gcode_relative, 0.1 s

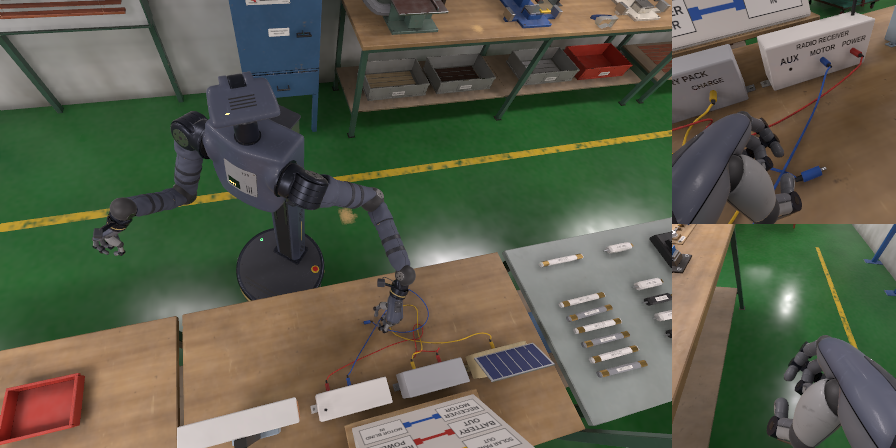R 502 -308 174, 35 26 -90, 34 -93 -14, 11, tips 17 29 106, 18 66 108, 6 44 74, -10 40 66, -22 39 60. L 202 610 37, 30 -36 -89, -76 -65 0, 11, tips 18 -29 107, 18 -66 108, 6 -43 74, -10 -40 66, -21 -39 60. Base. Camera 586 526 1310, -46 -17 -87, -48 87 8

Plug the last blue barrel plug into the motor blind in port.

T1 G91 G1 X0.0 Y0.0 Z0.0 A0.0 B0.0 C0.0 S11.2
T2 G91 G1 X0.6 Y-2.2 Z-0.9 A0.0 B0.0 C0.0 S10.9
